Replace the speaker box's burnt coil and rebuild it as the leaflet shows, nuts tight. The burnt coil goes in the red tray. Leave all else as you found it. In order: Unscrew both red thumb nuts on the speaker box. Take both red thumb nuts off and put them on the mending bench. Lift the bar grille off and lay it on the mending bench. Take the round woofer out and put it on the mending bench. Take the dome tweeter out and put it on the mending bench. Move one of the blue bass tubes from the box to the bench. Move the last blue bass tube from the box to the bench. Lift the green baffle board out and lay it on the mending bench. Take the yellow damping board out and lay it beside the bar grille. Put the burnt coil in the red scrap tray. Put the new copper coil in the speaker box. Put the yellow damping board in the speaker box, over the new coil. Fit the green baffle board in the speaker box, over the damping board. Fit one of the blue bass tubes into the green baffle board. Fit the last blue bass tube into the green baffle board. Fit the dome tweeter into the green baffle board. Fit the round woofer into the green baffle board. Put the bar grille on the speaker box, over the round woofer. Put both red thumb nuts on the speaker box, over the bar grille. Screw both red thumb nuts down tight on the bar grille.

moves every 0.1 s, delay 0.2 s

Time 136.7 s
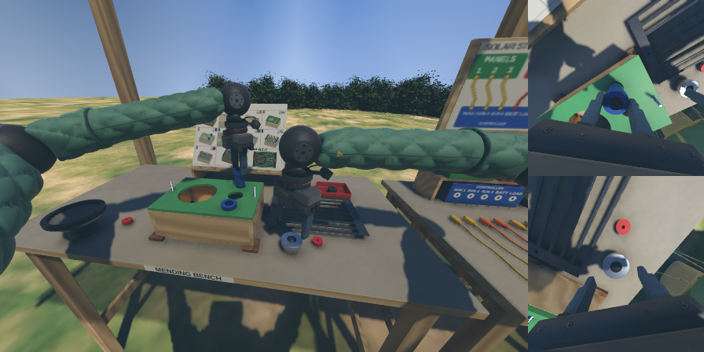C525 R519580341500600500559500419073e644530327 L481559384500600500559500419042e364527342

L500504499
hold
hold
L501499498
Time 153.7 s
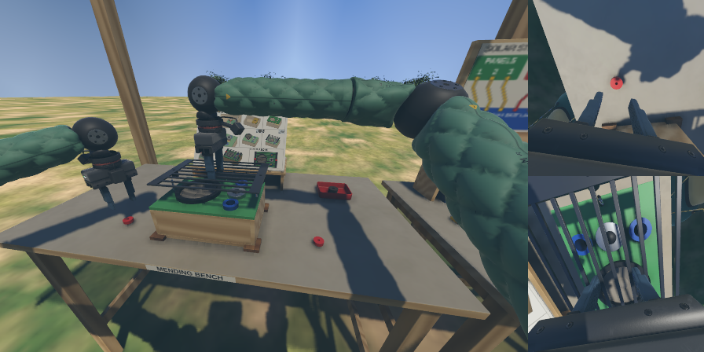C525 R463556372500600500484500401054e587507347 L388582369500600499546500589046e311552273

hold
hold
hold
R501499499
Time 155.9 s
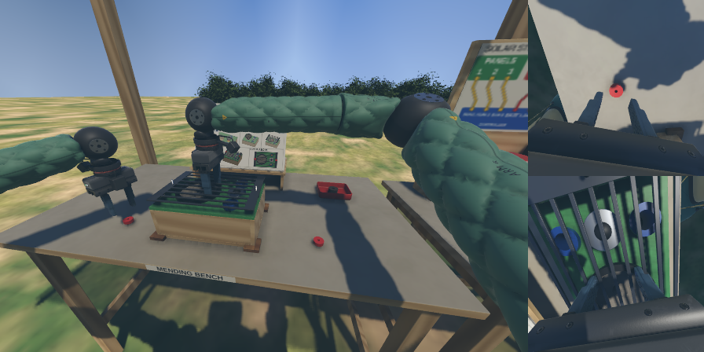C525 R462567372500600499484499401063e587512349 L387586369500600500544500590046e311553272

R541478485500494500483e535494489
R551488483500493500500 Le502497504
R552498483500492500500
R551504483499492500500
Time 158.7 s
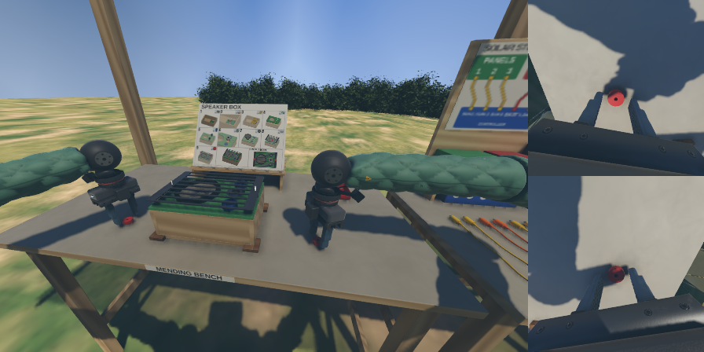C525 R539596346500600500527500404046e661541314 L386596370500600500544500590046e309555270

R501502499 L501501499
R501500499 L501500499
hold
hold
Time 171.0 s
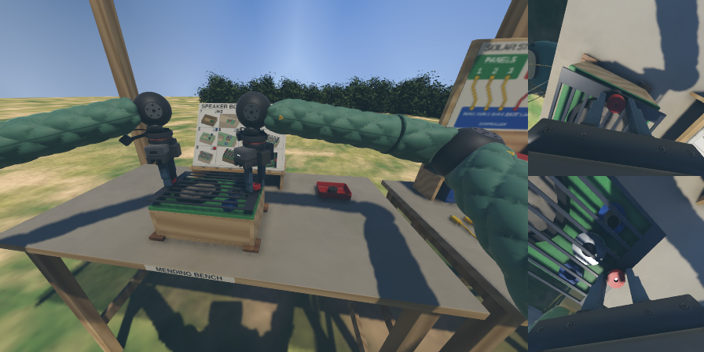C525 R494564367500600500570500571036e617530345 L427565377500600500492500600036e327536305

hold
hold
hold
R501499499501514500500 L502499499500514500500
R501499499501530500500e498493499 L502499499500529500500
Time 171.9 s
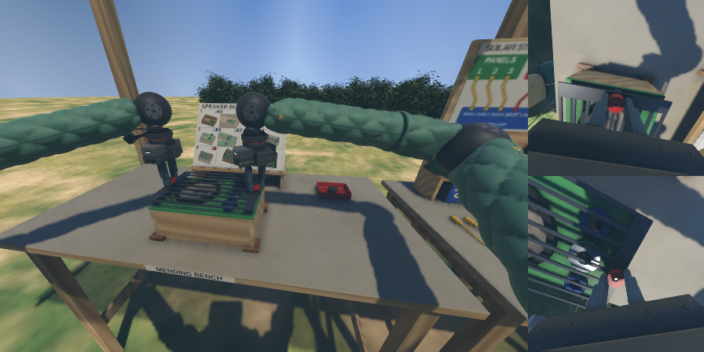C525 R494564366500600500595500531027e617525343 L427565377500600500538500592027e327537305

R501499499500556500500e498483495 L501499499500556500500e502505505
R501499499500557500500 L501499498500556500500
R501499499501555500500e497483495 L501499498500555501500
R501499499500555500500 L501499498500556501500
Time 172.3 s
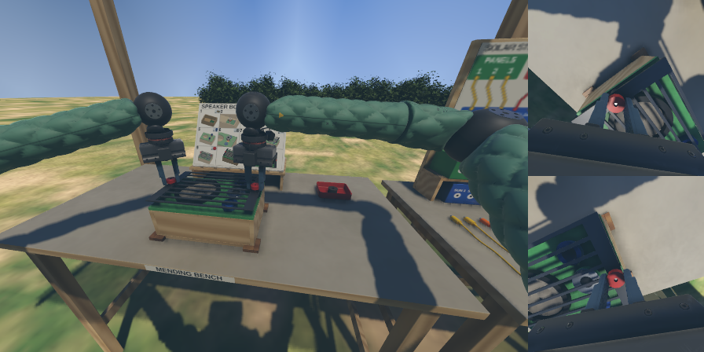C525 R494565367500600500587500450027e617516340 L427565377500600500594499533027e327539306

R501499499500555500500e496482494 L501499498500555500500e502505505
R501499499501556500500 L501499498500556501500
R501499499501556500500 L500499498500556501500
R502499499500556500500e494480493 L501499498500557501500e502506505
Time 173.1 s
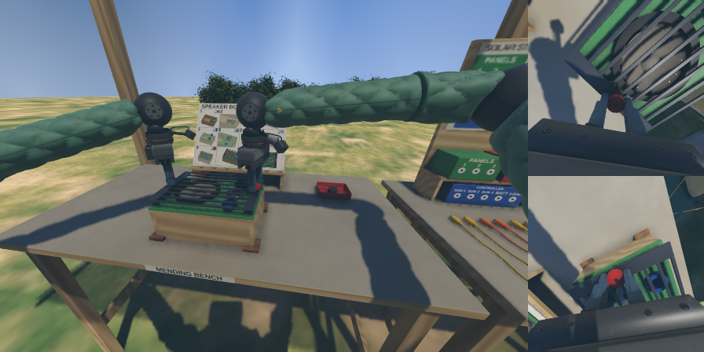C525 R494565367500600500443500418027e615498332 L427565377500600500525500403027e327544308

R501499498500557500500 L500499499500556500500
R501499498500555500500e488477490 L500499499501556500500e502506504
R501499498500555500500 L500499499501556500500
R501499498500556500500 L500499499501556500500
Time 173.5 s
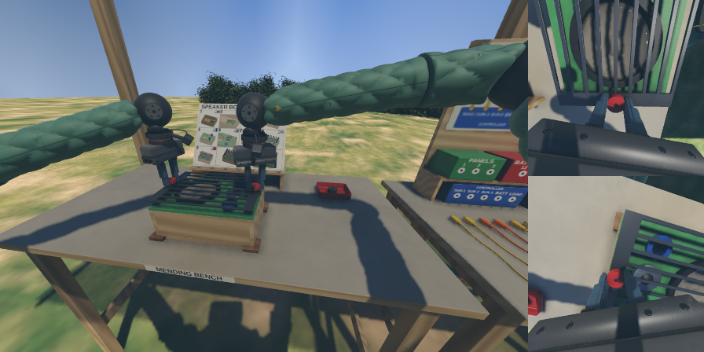C525 R494565367500600500401500487027e612487326 L427565377500600500445500416027e327545308

R501499498500557500500e483474487 L500499499500556500500e502505504
R501499498500556500500 L501499499500556500500
R501499498500555500500 L501499499501555500500
R501499498500555500500e477475485 L501499500500555500500e502506504
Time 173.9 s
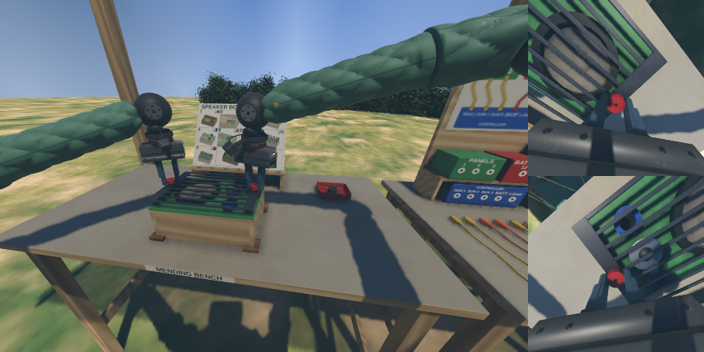C525 R494565367500600500424500565027e607474319 L427565377500600500401500484027e328547309

R501499498500547500500 L501499499500547500500
R501499498500535500515 L501499499501535500514
R501499499500520500509 L501499499500521500509
hold
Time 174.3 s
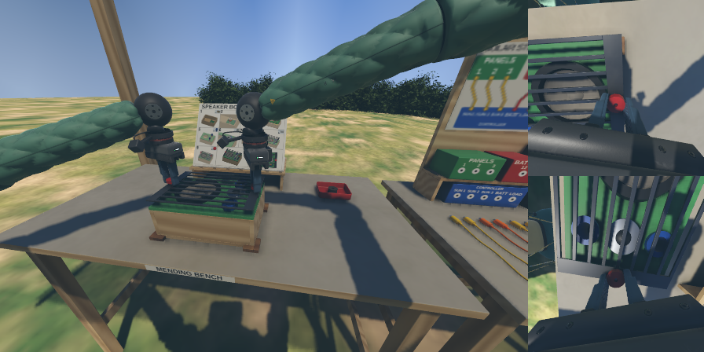C525 R495565367500600500488500599027e600464312 L427565377500600500416500555027e328549310

R501498499
R501498498500500500500
hold
hold
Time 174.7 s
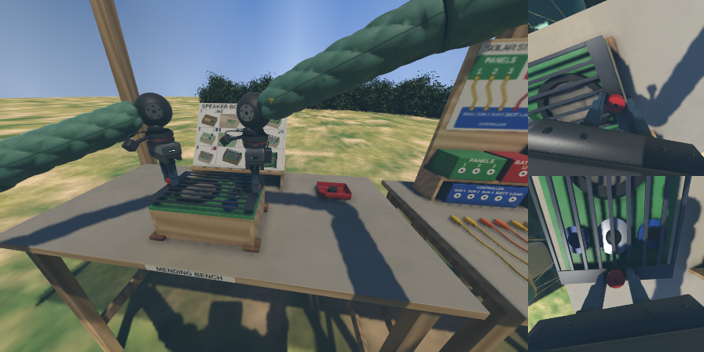C525 R495565367500600500499500600036e599463311 L427565377500600500424500564036e328549310

L501498499
hold
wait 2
R501498499500486500500 L501498499501486500500
R501498499500471500500 L501498499501471500500e499498499
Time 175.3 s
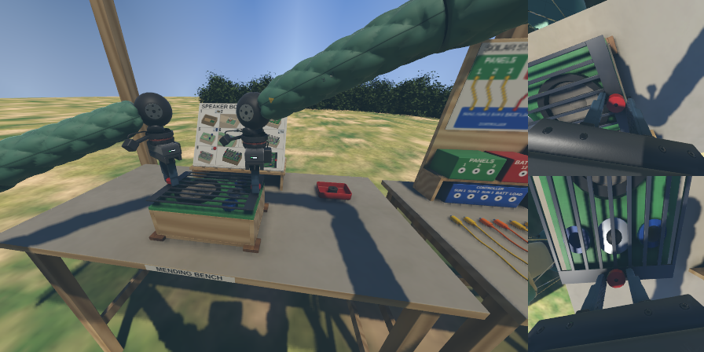C525 R495565367500600500499500600036e599463311 L427565377500600500423500564036e328549310

R501499499500458500500 L501499499500458500500
R501500499500449500500 L501498499500450500500
R501500499500445500500e513533524 L501498499500446500500e501497501
R501499499500445500500 L501498499500444500500
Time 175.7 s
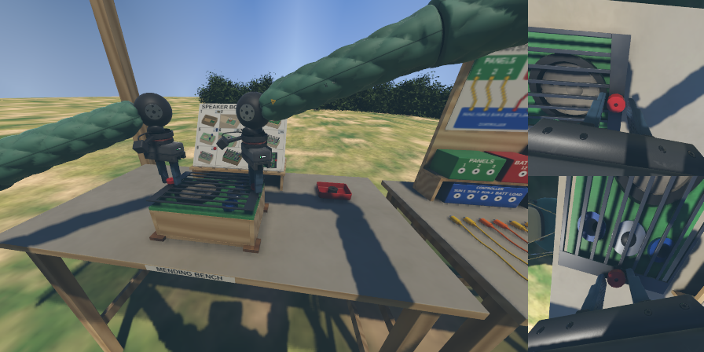C525 R495565367500600500453500588036e604469316 L427565377500600500402500521036e328548310

R500498498500445500500 L500498498500445500500
R501499499500445500500e508531521 L500498499500445500500e501496500
R501499499500444500500 L501498499500444500500
R501499499500445500500 L501498499500445500500
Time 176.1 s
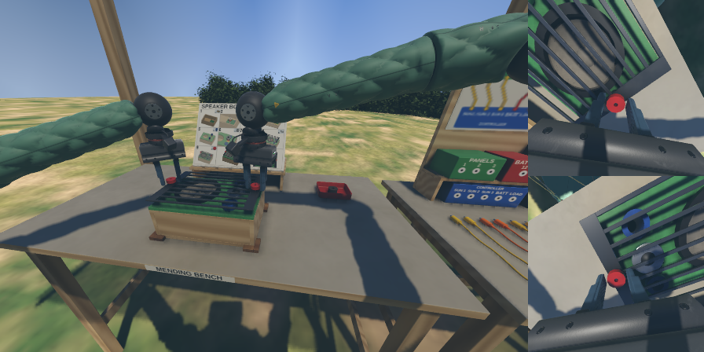C525 R494565367500600500401500514036e612484325 L427565377500600500425500434036e328546308

R501499499500445500500e505530517 L501499499500444500500e501497501
R501499499500444500500 L501499499500444500500
R501499498500445500500e502527515 L501498498500445500500
R501499498500445500500 L501498498500445500500
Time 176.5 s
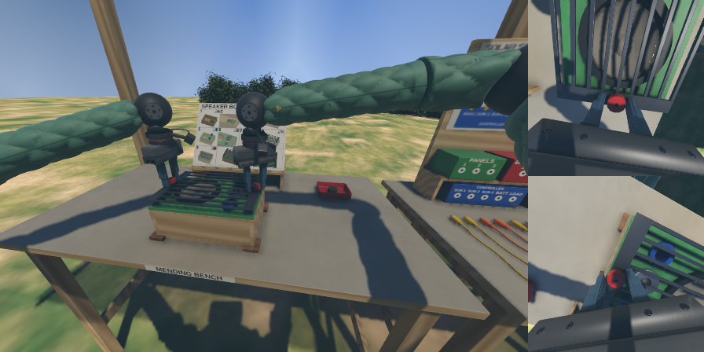C525 R495564367500600501423501436036e615496331 L427565377500600500498500400036e327543308

R500499499500444500500 L501498499500444500500e501496501
R501499499500445500500 L501498499500445500500
R501499499500445500500e499525512 L501498499500445500500
R501499499500445500500 L501498499501445500500e501495500
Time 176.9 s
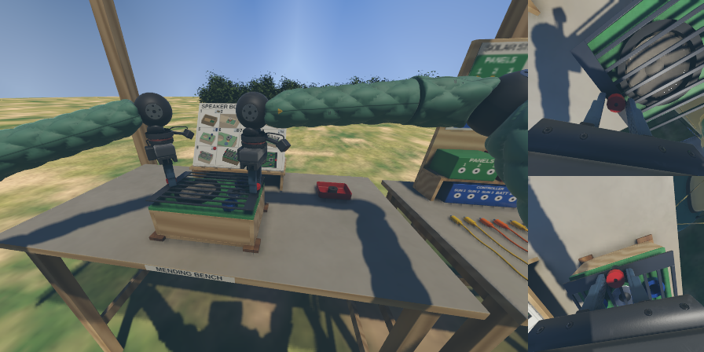C525 R494565367500600501495501400036e617506336 L427565377500600500573500431036e327542307

R501499499500445500500 L501498499501444500500
R501499498500445500500e497524511 L501498498500445499500
R501499499500444500500 L501499499500444499500
R500498499500444499500 L501498499500444500500e502496502
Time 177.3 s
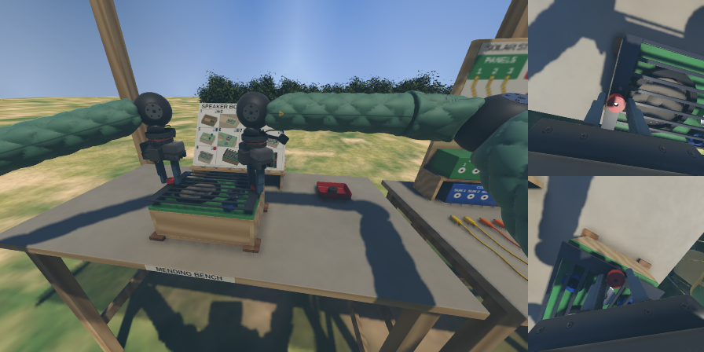C525 R495565366500600501570501429036e618515339 L427565377500600500600500507036e327540306

R500499499500444499500 L501498499500444500500
R501499499500445500500e496520508 L501498499500445500500
R501499498500444500500 L501499499500444500500e502497502
R501498498500447500500 L502498499500447500500
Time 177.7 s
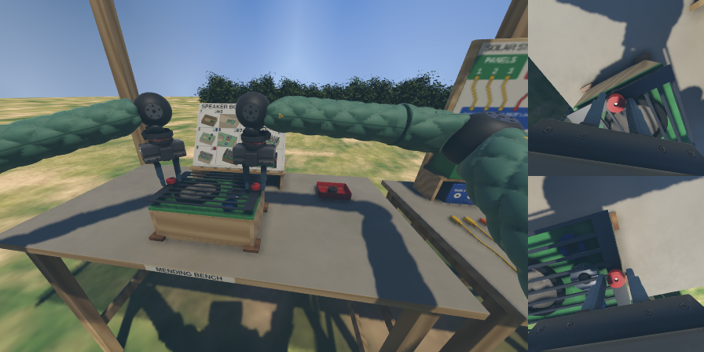C525 R494565367500600500600500505036e617523342 L427565377500600500561500579036e327538305

R501499499500453500500 L501498498500453500500
R501500500500465499500 L501499498500465500500e501497501
R501499499500480500500 L501498499501480500500
R501498498500493500500 L501497499501493500500
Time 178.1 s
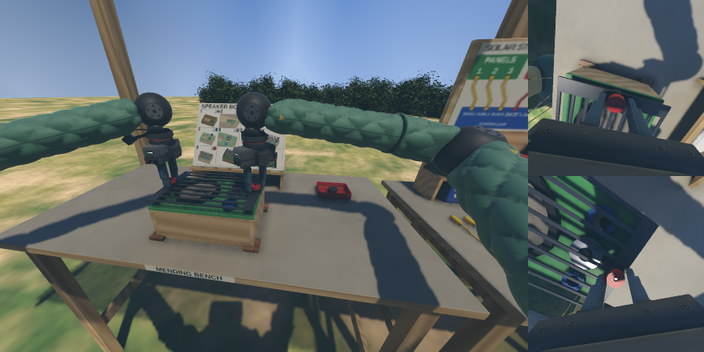C525 R494565367500600500574500567036e617530345 L427565377500600500497500600036e327536305

L501498499500499500500
R501499499500500500485 L501499499500500500485
R501499499
hold
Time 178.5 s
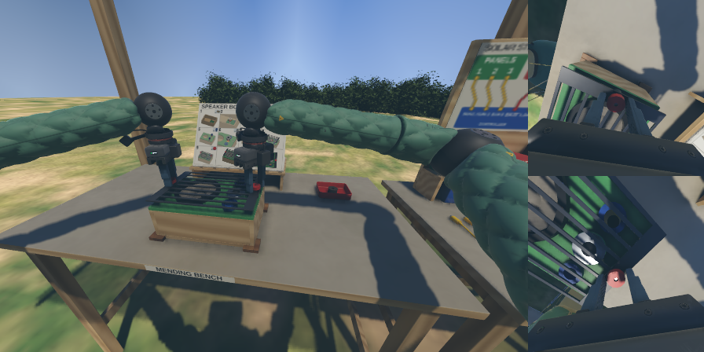C525 R494565366500600500570500572033e617531345 L427565377500600500491500600036e327536305

hold
hold
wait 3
R501498499500514500500 L501498499500514500500
R501498499500530500500e498493499 L501498499500530500500
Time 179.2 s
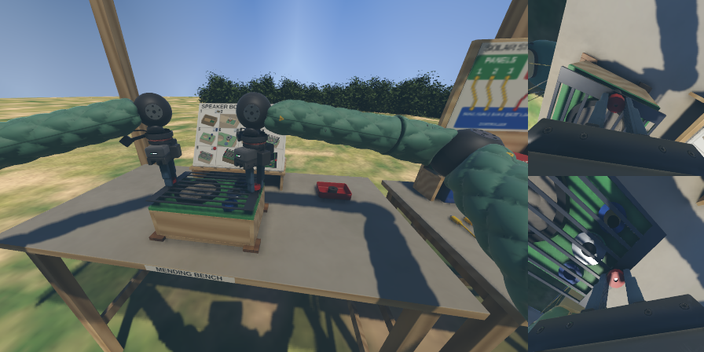C525 R495565366500600500570500572027e617531345 L427565377500600500491500600027e327536304

R501498499500542500500 L501498499500542500500
R501498499500550500500e499486496 L501498499500550501500e501504505
R501498499500555500500 L501498499500555501500
R501498499500556500500 L501498499500556500500
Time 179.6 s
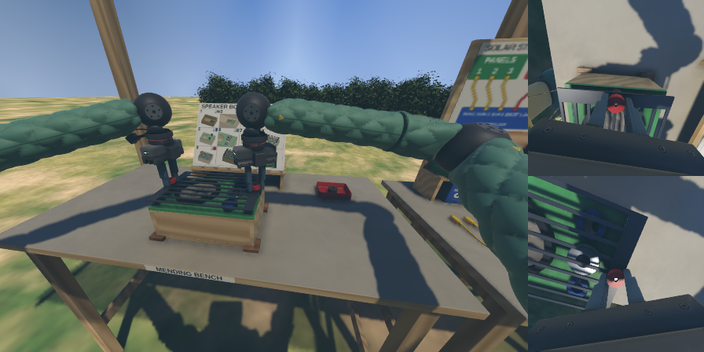C525 R494565366500600500598500521027e617525343 L427565377500600500548500588027e327537305

R501498499500555500500e498484495 L501498499500556500500e502505505
R501498499500555500500 L501498499500555501500
R501498499500555500500 L501498499500554501500
R501498499500555500500e497482495 L501498499500555501500e502505505
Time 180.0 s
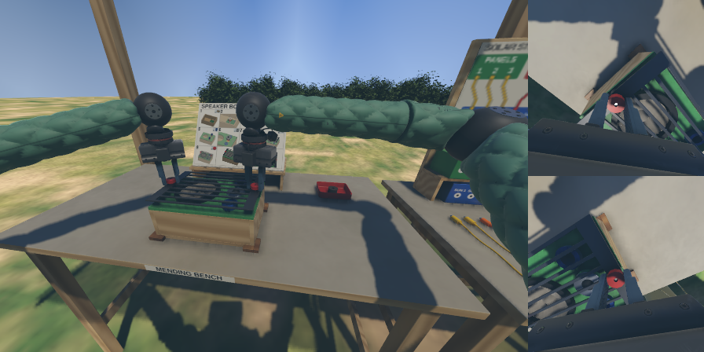C525 R494565366500600500581500441027e618517340 L427565377500600500597500523027e327539306

R501498499500556500500 L501498499500556501500
R501498499500556500500 L501498499500556501500
R502498499500555500500e495481493 L501498499501555501500e502506504
R502498499500555500500 L501498499501556500500
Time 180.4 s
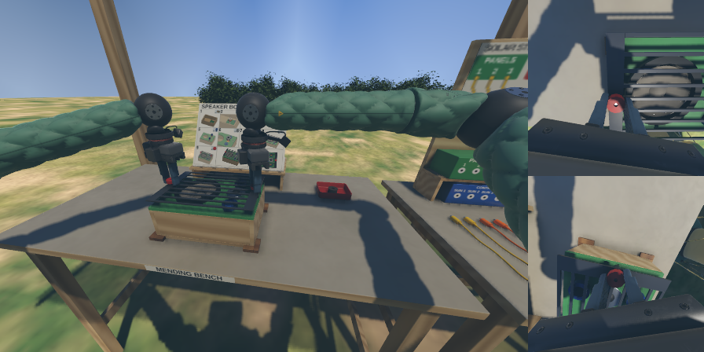C525 R494565367500600500511500401027e617509337 L427565377500600500583500444027e327542307

R501498498500555500500 L500498499501555500500
R501498498500556500500e492479493 L500498499501555500500e502505504
R502498498500555500500 L501498499501555500500
R501498498500554500500e490478491 L501498499501555500500
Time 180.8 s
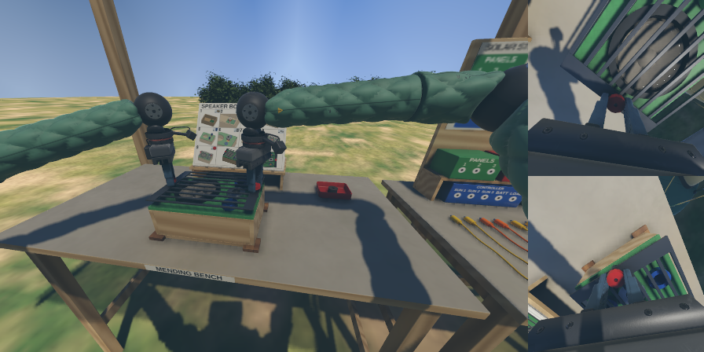C525 R494565367500600500433500425027e616498332 L427565377500600500514500401027e327543307

R501498498500554500500 L501498499501554500500e502506504
R501498498500556500500 L500498499501556500500
R501498498500556500500 L501498499501556500500e501505503
R501498498500556500500 L501498499501556500500
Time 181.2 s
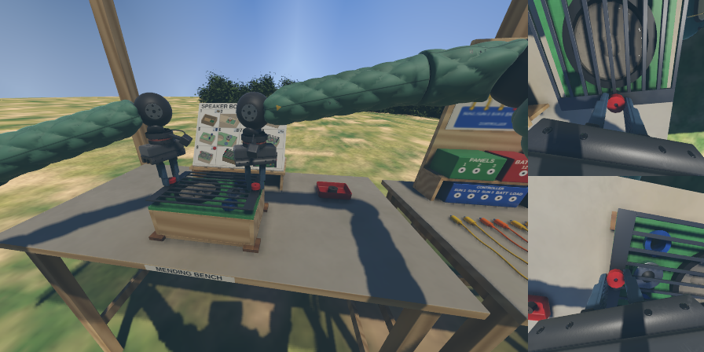C525 R494565367500600500400500497027e613487327 L427565377500600500437500422027e328545308

R501498498500555500500e484475488 L501498499501555500500
R501498498500556500500 L501498499500557500500
R501498498500556500500 L501498499500556500500e502505504
R501498498500554500500 L501498499500553500500
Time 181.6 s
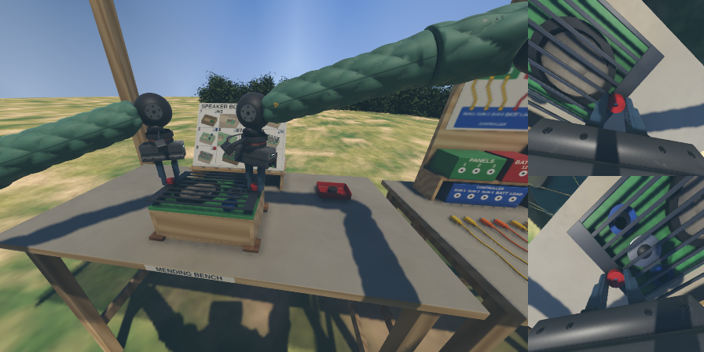C525 R494565367500600500432500573027e607475320 L427565377500600500400500496027e328548309

R501498498500546500500 L501498499500546500500
R501498498500536500515e480482491 L501498499500537500515e502504503
R501498499500520500509 L501498499500521500509
R500498499500507500500
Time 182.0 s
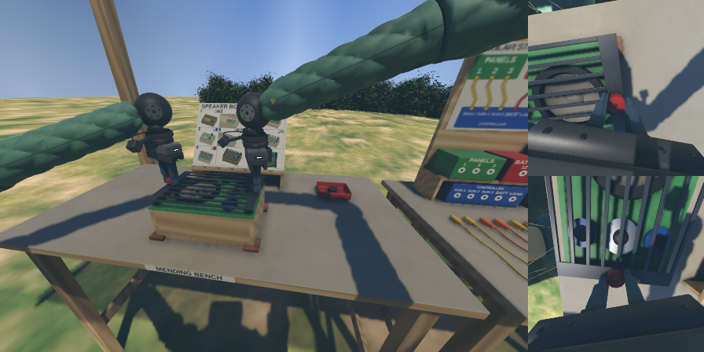C525 R495565367500600500493500600027e601465312 L427565377500600500420500560027e328549310

R501498499
hold
hold
hold
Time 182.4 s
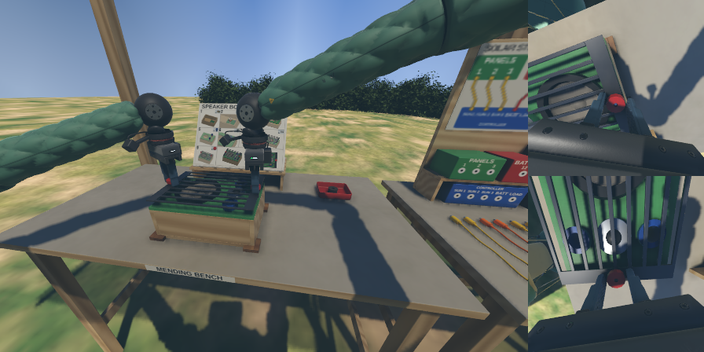C525 R495565367500600500500500600036e600463312 L427565377500600500424500565036e328549310

hold
R501499499500486500500 L501498499500486500500
R501499499500471500500 L501498499500471500500
R501500499500458500500 L501499499500458500500e500499500
R501499499500449500500 L501499499500449500500
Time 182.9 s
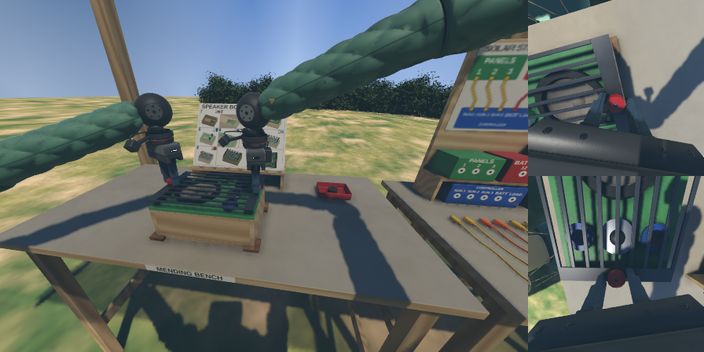C525 R495565367500600500479500598036e603467314 L427565377500600500412500547036e328549310

R501499499500446500500 L501498499500446500500e501495500
R501499499500444500500 L501498499500444500500
R501499498500444500500e509531521 L501497498501444500500
R501498498500445500500 L501498498500445500500
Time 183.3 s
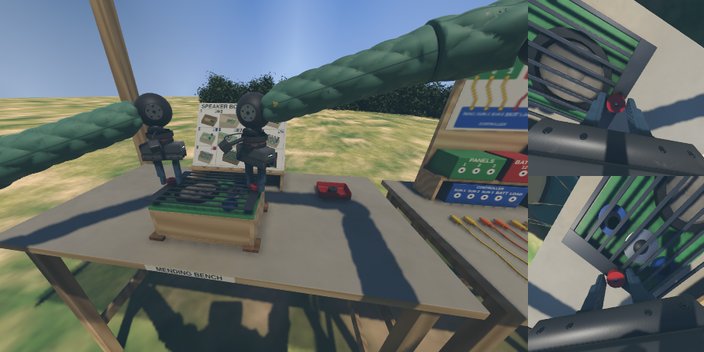C525 R495565367500600500415500553036e610480322 L427565377500600500405500470036e328546309

R500498498500444500500 L500498499500444500500
R501500500500445500500e505530518 L501499499500445500500e501496501
R501500500500445500500 L501498499500445500500
R501499498500444500500 L501498499500444500500
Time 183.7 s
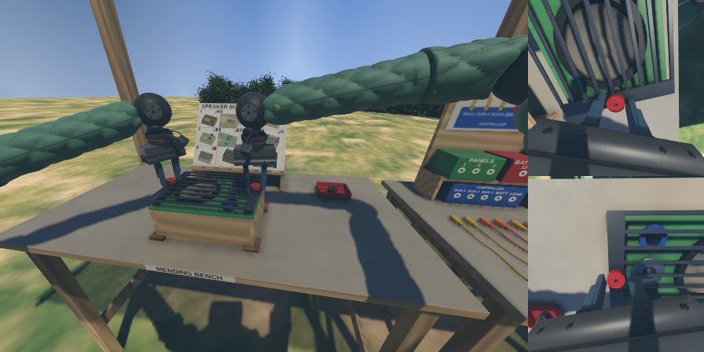C525 R495565367500600500404500474036e614491329 L427565377500600500457501410036e327545308

R501499498500444500500e503528516 L501499499500444500500e502497501
R501499499500445500500 L501499499500444500500
R501498499500445500500e501526513 L501497498500444500500
R501499499500445500500 L501498499500445500500
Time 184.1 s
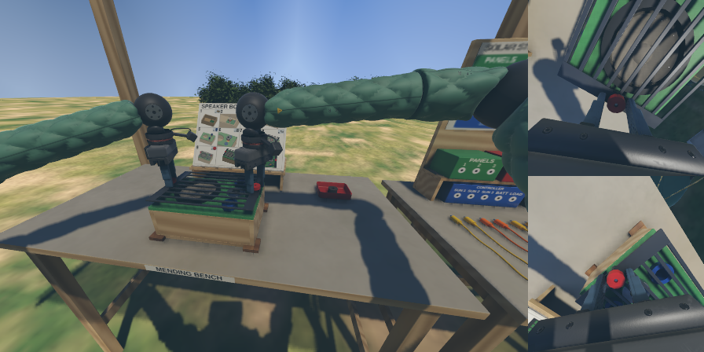C525 R494565366500600500455500411036e616502334 L427566377500600501539501408036e327543307

R501499499500444500500e499525512 L501498499500445499500e501495501
R501499499500444500500 L501499499500445499500
R500498499500444500500 L501498498500444500500
R501499498500444500500e497524511 L501498499500443500500e502496501
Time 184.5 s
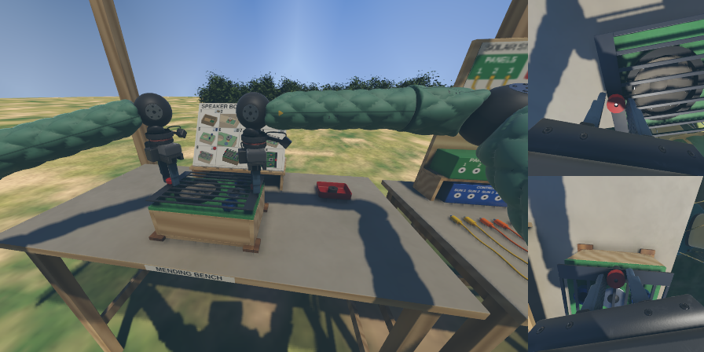C525 R494565367500600501536501407036e618511338 L427565377500600500594500466036e327541306

R501499499500445500500 L501498499500444500500
R501499498500444500500e497522509 L501498499500444500500
R500499499500445500500 L501498499500445500500
R501499499500444499500 L501498499500444500500e501496501
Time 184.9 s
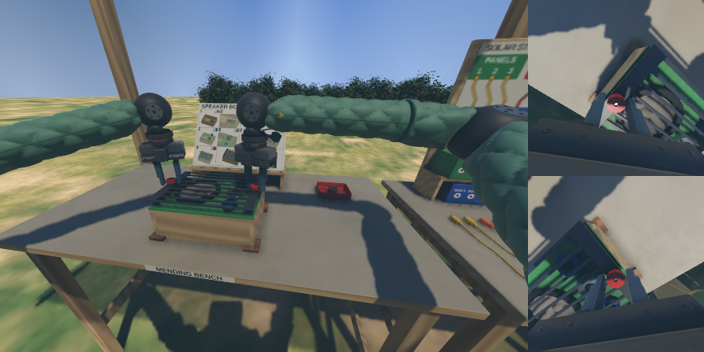C525 R494565366500600500593500463036e618520341 L427565377500600500588500547036e327539306

R501499499500445499500 L501498499500445500500
R501499499500446500500e496519507 L501498498501447500500
R501499499500453500500 L501499498501453500500
R501498498500464500500 L501498499500464500500e501496501
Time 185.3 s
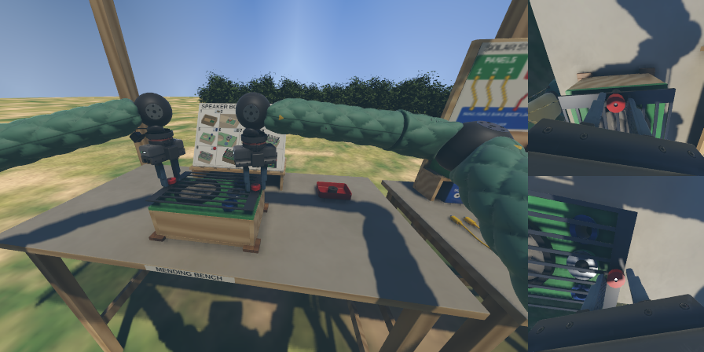C525 R494565366500600500590500544036e617528344 L427565377500600500526500597036e327537305

R501498499500480500500 L501498499500480500500
R501499499 L501498499500493500500
hold
R500499499500500500485 L501498499500500500485
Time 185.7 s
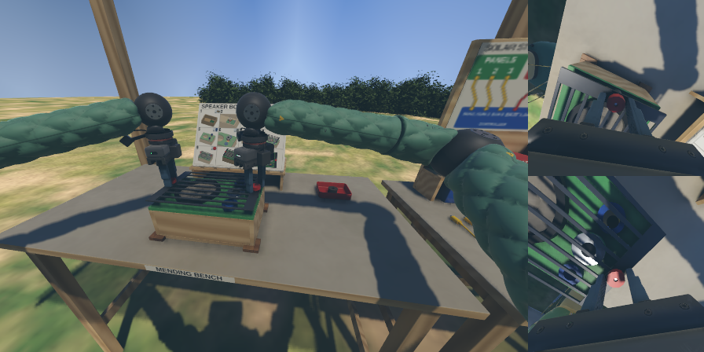C525 R494565366500600500570500571036e617531345 L427565377500600500491500600036e327536304

R501498499
hold
hold
hold
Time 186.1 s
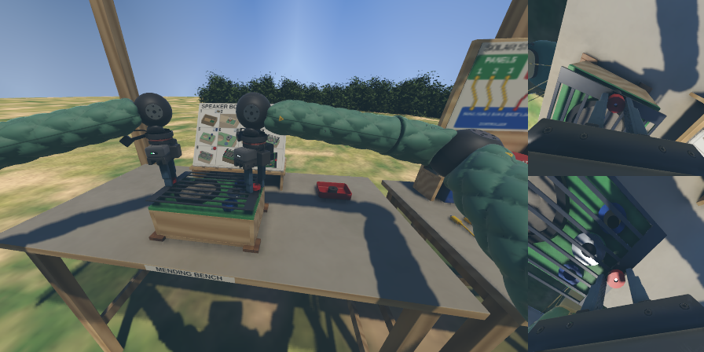C525 R494565366500600500570500571027e617531345 L427565377500600500491500600028e327535304

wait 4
R501499499500514500500 L501498499500514500500
R501499499500529500500 L501498499500530500500
R501499499500542500500e499490498 L501498499500542500500
R501499499500551500500 L501498499500551500500
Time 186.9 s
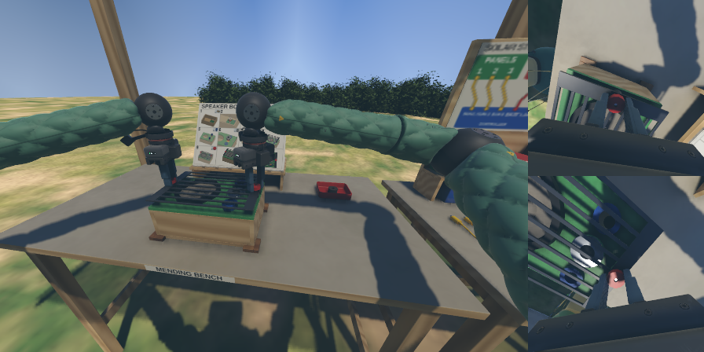C525 R494565367500600500583500556027e617530344 L427565377500600500512500599028e327536305

R501499499500554500500e499485496 L501498499500554500500e502505504
R501499499500555500500 L501498499500556500500
R501499499500555500500 L501498499500555500500
R501499499501556500500e498484495 L501498498500556500500e501505505
